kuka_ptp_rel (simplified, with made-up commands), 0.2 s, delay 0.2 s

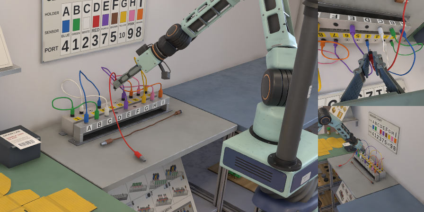R joints 43 37 47 117 27 -4 -64, 633 49 182, 64 29 -71, -43 90 -1, 13. Torso joints 352. Base. Camera -614 1305 855, 59 -70 -39, -74 -67 9

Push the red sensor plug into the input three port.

PTP_REL {A1 -4.69, A2 4.80, A3 -2.48, A4 -4.20, A5 -0.18, A6 -1.89, A7 0.03}
GRIP(0.0)
